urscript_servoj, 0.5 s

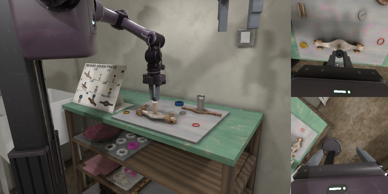R joints -31 143 40 104 -73 40 142, 475 -253 1276, 0 0 -100, 0 -100 0, 110. L joints 83 64 -111 115 -66 -14 4, 373 271 968, 0 0 -100, 70 -71 0, 23. Torso joints 891. Camera 211 -698 1253, 11 95 -27, 99 -13 -4
servoj([-0.5400, 2.4895, 0.6944, 1.8116, -1.2728, 0.7034, 2.4817]) # right
rq_move(0) # right
servoj([1.4472, 1.1119, -1.9315, 2.0105, -1.1565, -0.2481, 0.0646]) # left
rq_move(202) # left
set_torso([0.891])

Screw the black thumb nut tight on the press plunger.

servoj([-0.5401, 2.4899, 0.6942, 1.8108, -1.2728, 0.7037, 2.4812]) # right
servoj([1.5161, 1.0924, -2.0180, 2.0108, -1.1240, -0.2282, -1.0223]) # left
rq_move(255) # left
